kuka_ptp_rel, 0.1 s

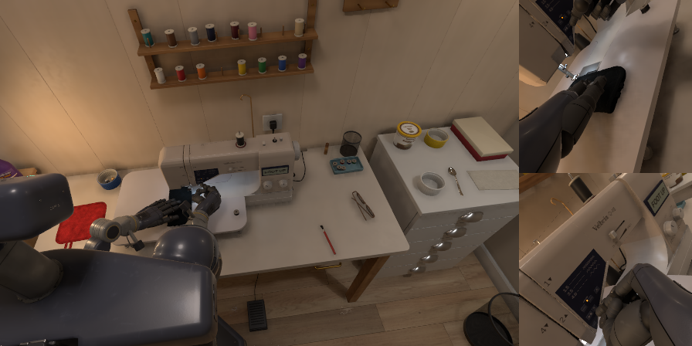R joints 23 -21 -31 116 -59 -28 131, 490 -180 914, 90 36 -24, 37 -93 0, 0, tips 21 44 80, 18 47 124, 6 43 74, -10 40 66, -22 38 60. L joints 18 -1 -42 109 15 -64 -24, 413 -8 795, 16 -9 -98, -68 71 -18, 29, tips 56 -104 74, 26 -143 97, 4 -153 102, -18 -145 98, -40 -123 85. Torso joints 543. Base. Camera -173 -343 1749, 64 -5 -77, -12 -99 -4

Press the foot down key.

L: PTP_REL {A1 -0.19, A2 0.29, A3 -0.17, A4 -0.07, A5 -0.44, A6 -0.15, A7 0.53}
L: GRIP(26.1)
